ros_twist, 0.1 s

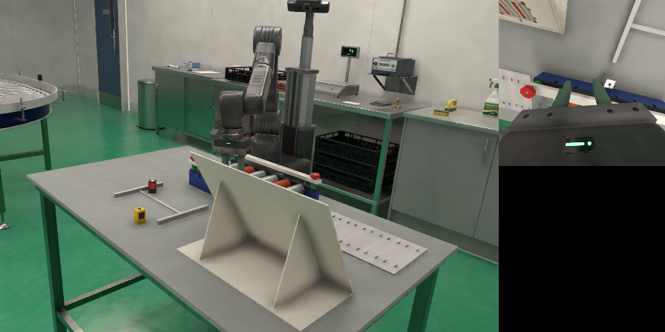R 562 324 129, 0 10 -100, 30 -95 -9, 42. Base. Camera 1420 1218 569, -68 -66 -31, -71 71 6

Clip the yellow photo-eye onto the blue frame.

twist: {linear: {x: 0.162, y: -0.073, z: -0.017}, angular: {x: 0.06, y: -0.10, z: 0.73}}
gripper: {position: 0.042}
cmd_vel: {linear: {x: 0.000, y: 0.000}, angular: {z: 0.00}}
